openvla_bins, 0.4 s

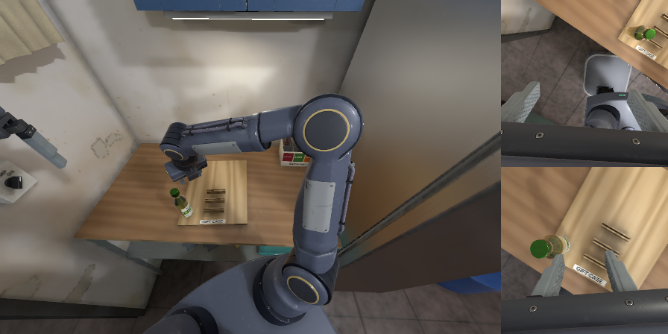R -211 35 591, -20 42 88, 81 -44 39, 50. L -426 7 305, 0 67 74, 91 -31 28, 110. Base. Head -25 48. Camera 706, 0 -67 -74

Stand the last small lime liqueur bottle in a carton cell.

85 155 127 128 118 118 119 128 128 128 128 128 128 255 128 128 128 128 128
